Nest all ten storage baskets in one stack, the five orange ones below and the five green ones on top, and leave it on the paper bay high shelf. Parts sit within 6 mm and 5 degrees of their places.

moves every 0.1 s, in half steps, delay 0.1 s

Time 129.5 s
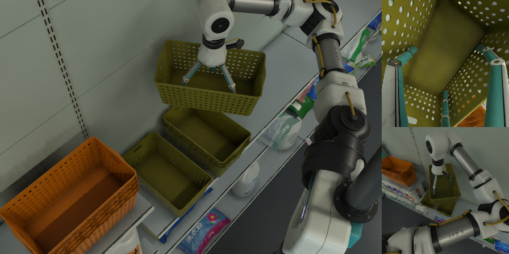C555 R517743456502600500481500402175t500411702i583548699m417548699e598698486

R436448411500486500500i508520493e404470490
R435448413500486502500e411454484
R437448414500486502500e421434478
R435450415500484502500e423430472
R432454412500480500500e418438467
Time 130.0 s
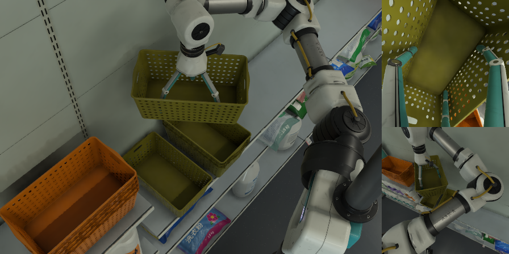C555 R503732438502600500492500400175t500411702i584548700m417549699e575689483

R428462411500474500500e420442459
R425470413500468500500i508520492m492519492
R429476416500464502500
R431482421500460502500e423478456
R434490425500460502500m492519493
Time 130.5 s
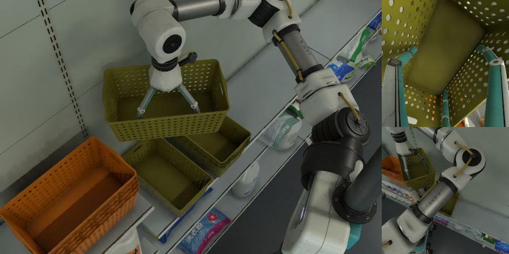C555 R486725419502600500514500401175t500411702i584548699m417549699e554676473

R436496428500458502500
R437498430500458502500
R437498430500458502500
R437496430500460502500
R438496428500460500500
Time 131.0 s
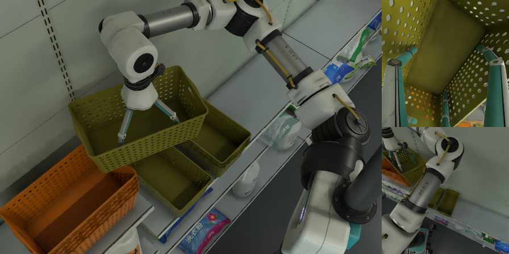C555 R471724404502600500545499411175t500411702i583548699m416549699e538673462

R436498428500460500500
R430498425501460502500
R423498421501466502500m492518493
R417498419501472502500
R415498419500482502500
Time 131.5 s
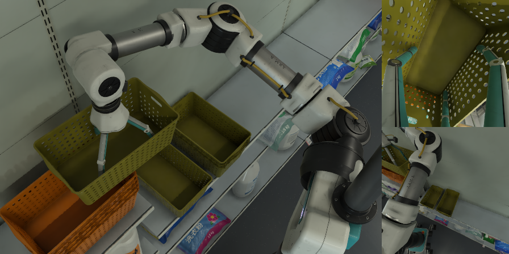C555 R456724388502600501569499427175t500411702i583548699m416548699e522673447

R415496421
R419494428
R428496436
R438504445m492518494
R450516454501500502500
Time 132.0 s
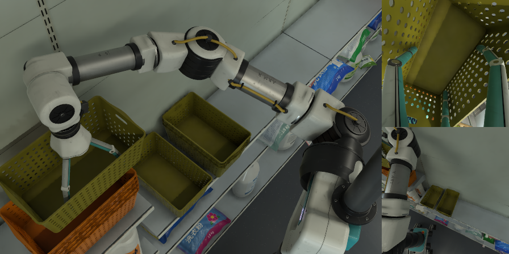C555 R438724372503600500573498432175t500411702i583548699m416548699e510673425

R465536468
R479552478
R490566489
R497570495m492518492
R500574498
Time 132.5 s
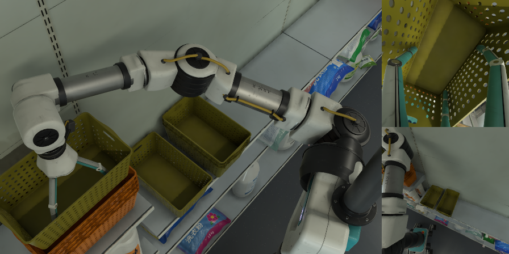C555 R431735367502600501573499432175t500411702i583548699m416548700e505677416

R502570499
R503564497
R503554497
R503544497
R503534497
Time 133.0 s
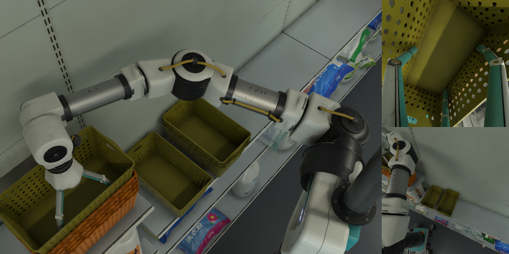C555 R431749367502600501573499432175t500411702i584548699m416548700e504685419

R503528495
R503522495m493518492
R503514497
hold
hold
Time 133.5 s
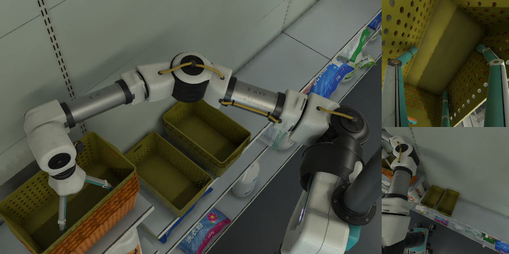C555 R431755367502600501573499432175t500411702i584548699m416549699e504688420

Ri508520493m493517494
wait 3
R503498497
Ri508520492
R503500497
Rm494517495
hold
Ri508520491
hold
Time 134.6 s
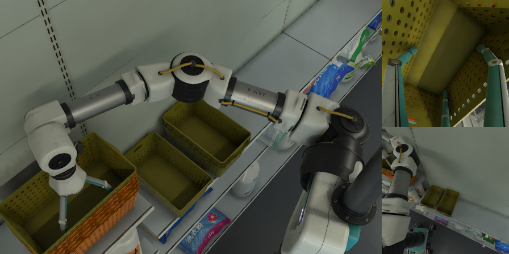C555 R431756367502600501573499432175t500411702i584548700m416548700e504688420

Rt500494496i497503498m503502498
Rt500504497i491496500m510496499
Rt500507498i488493501m511494500
Rt500513500i488491501m511492501
Rt500513500i489492500m510492500
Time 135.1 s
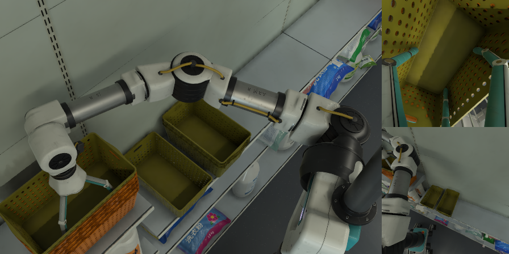C555 R431755367502600501573499432156t500417699i573543699m427543699e504688420

Rt500511500i490494500m510493500
Ri495497500m504497500
Rm502499500
R500492498i498499500m503499500
R500484498
R500470498
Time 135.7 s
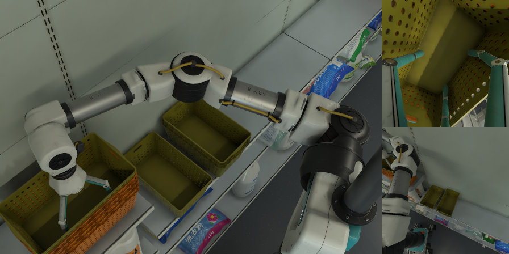C555 R431755367502600501573499432130t500430699i562536699m438536699e504688420

R503454497
R503434497
R503416497
R504408499
R504406499498500500500
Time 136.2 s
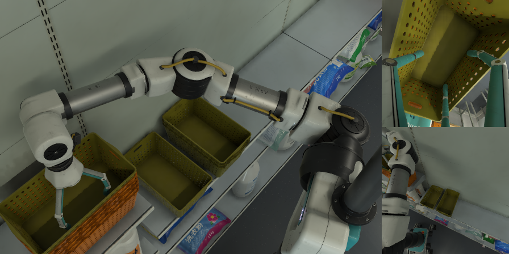C555 R431745367502600501573499432128t500430699i561535699m439535699e504683419

R509414506498502500500
R515422514500508500500
R524438527500514500500
R537460540500520500500
R550480556500524500500
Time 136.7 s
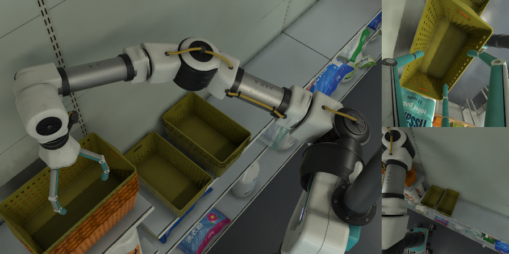C555 R433727370502600500570499429128t500430699i561535699m439535699e507674419

R561492569500530500500
R569498577500534498500
R576500583500536498500
R578502584500538498500
R577502586500538498500e569500594
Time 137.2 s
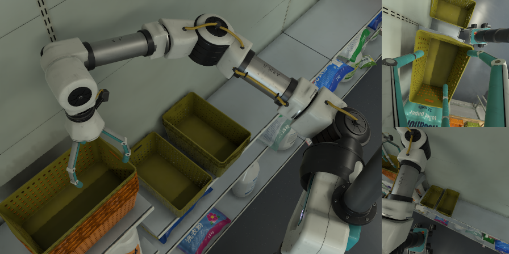C555 R446725386501600500553499415128t500430699i561535699m439535699e517673438

R576502583500538498500
R574500583500538498500
R574504583500538498500
R573508585500538498500
R571518584500538498500
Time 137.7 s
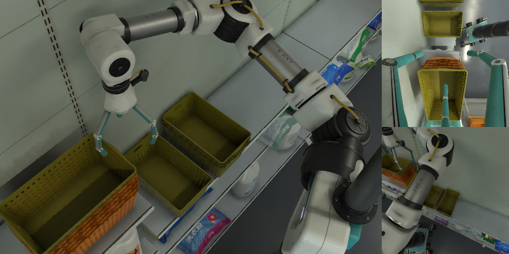C555 R462725406501600499526499403128t500430699i561535699m439535699e533673458

R569530584500536498500
R566542581500534498500
R565554576500532498500
R561566569500530498500
R558578562500528498500
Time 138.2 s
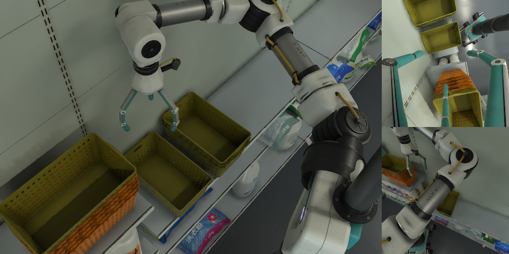C555 R477733425501600499499499400128t500430699i561535699m439535699e551679473

R554584557500526500500
R550584554500526500500
R548584554500526500500e575540529
R548584554500526500500
R548584556500526500500
